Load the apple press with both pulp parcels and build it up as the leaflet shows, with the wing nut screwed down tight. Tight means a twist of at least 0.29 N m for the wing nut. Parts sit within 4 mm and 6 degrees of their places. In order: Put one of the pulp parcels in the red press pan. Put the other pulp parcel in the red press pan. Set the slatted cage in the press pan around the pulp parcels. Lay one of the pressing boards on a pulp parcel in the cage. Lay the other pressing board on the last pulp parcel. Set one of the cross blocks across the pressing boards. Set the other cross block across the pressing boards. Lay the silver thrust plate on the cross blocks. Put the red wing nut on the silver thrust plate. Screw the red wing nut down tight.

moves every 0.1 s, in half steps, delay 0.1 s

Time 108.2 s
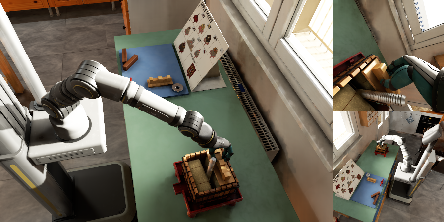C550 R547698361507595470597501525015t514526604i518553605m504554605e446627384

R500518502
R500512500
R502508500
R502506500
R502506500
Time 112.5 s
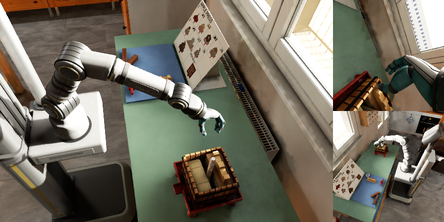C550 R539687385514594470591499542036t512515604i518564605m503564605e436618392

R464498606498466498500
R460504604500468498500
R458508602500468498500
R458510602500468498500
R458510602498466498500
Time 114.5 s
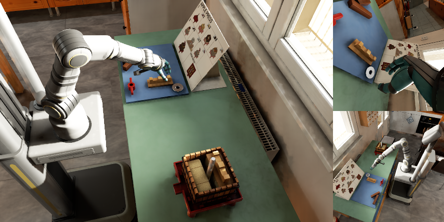C550 R499705472542591495515499599037t512515604i518564605m503564605e433615402

R455554581498466496500
R453560575498468496500
R454558563500470498500
R459554552500474498500
R468544538500480498500
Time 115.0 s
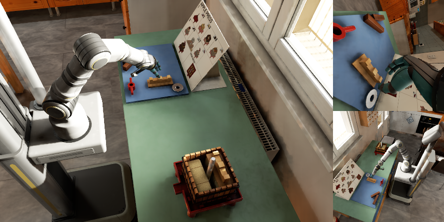C550 R489717489544590504491500600037t512515604i518564605m503564605e445622407

R476536527500486498500
R487520513500492500500
hold
R500502500
hold
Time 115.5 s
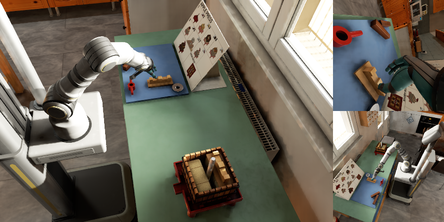C550 R485723494544589508483500599037t512515604i518564605m503564605e450627410

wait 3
R500498498
hold
hold
R502512498
R502524498
R504534498
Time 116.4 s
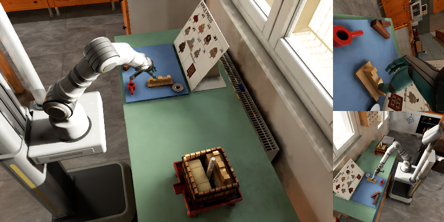C550 R485724493544589508483500599037t512515604i518564605m503564605e451627410

R504536500
R502534500
R500532500
R500528500
R500526500
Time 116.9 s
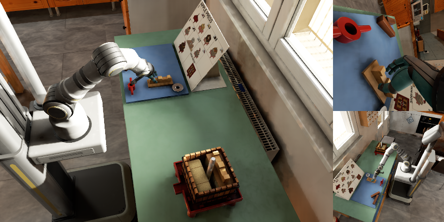C550 R486732494544589507483500599037t512515604i518564605m503564605e455632411

R502518500
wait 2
R500498498
hold
Rt500503500i500498500m500497500
Rt500508500i500492500m500492500
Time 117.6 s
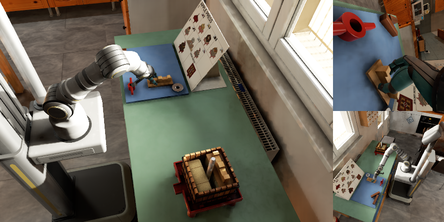C550 R486734494544589508483500599036t512515604i518564605m503564605e457635411

Rt500512500i500488500m500488500
Rt500511500i500489500m500489500
Rt501504499i500497499m500499499
Rt501511496i500495497m501498498
Rt502519493i500490496m501495497
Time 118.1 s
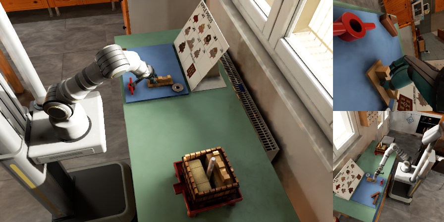C550 R486734494544589508483500599018t513524604i518554605m503554605e457635411

Ri499489496
Rt502517494i499487496m500493498
hold
Rt502518494
hold
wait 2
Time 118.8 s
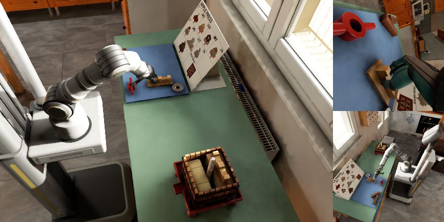C550 R486734494544589508483500599015t513526604i517553605m504554605e457635411

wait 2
R500494498
R502488498
R502478496
R502468494
R503450490
R505438486
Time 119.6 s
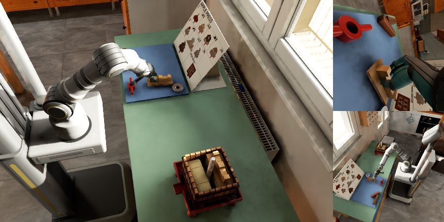C550 R486731493544589507483500599015t513526604i517553605m504554605e456633411

R503450488
R502472492
hold
hold
R500498500
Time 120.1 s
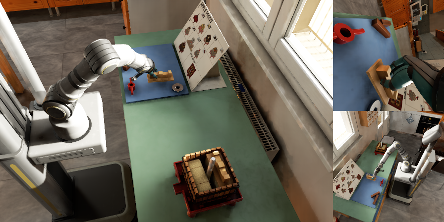C550 R486723492544589508483500599015t513526604i517553605m504554605e451627408

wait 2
R502490492500504500500
R503480486500508500500
R505468476500514498500
R506460468500518498500
R511452455498524498500
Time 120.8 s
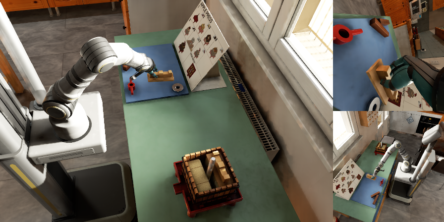C550 R487720489545589505488500599015t513526604i517553605m504554605e446623407

R515448445498528500500t501518493i500488496m500493497
R520446437498532500500
R522448431500532500500
R523454425500532500500
R523460421500532498500
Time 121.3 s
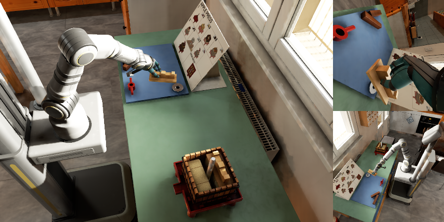C550 R491709477545589495510501600015t513526604i518553605m503554605e432614404

R521464421498532498500
R521466423498534498500
R520468427498532500500
R520472431498528500500
R520478437498524500500
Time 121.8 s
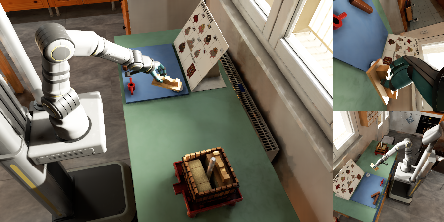C550 R496701460544588484533501594015t513526604i518553605m503554605e419610404

R515484447498520500500
R513488457500518500500
R512490461500516500500
R512490461500516498500
R517486447498520498500
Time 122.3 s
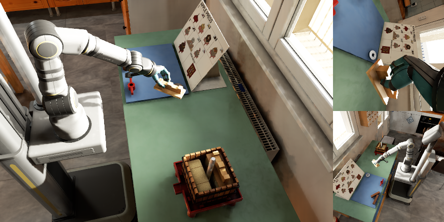C550 R499698450541588477546501589015t513526604i518553605m503554605e414610404

R520482433498526498500
R523480419498530500500
R525482413500534500500
R527484413500534498500
R529486414498534498500e497500490
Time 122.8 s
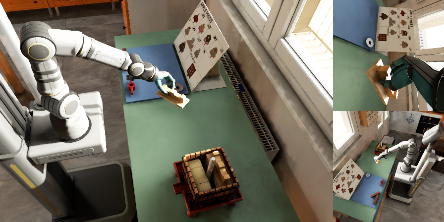C550 R503695434536588469563502577015t513526604i518553605m503554605e410609402

R527486413498532498500e499502488
R525486413498532498500e501502488
R523488411498534498500e502502494
R523490413498534500500e506500498
R523492415498534500500e510500501
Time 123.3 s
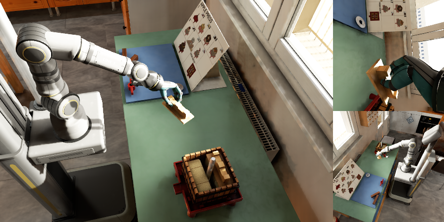C550 R508692418529587461579501562015t513526604i518553605m503554605e410609400

R525492415498532498500e514500505
R523492415498532498500e515502509
R523494413498532498500
R523494411500532498500
R523496413498530498500
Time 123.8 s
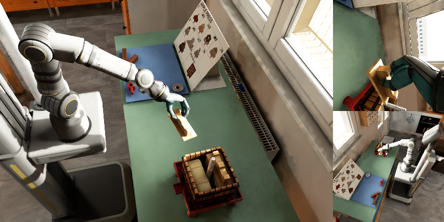C550 R513691399519587454591501541015t513526604i518553605m503554605e412610401

R520498429498522500500
R517502447
R517506455500504500500
R519506451
R520508441
